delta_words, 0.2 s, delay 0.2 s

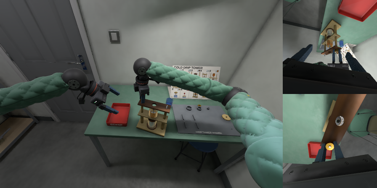R 6 440 479, 0 100 0, 25 0 -97, 25. L -127 385 399, 64 75 17, -9 -15 99, 109. Base. Camera 689, 0 64 77, 100 0 0

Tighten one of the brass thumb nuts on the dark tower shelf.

R right 0 cw 38 close 4 L right 0 tipaway 0 B500500500
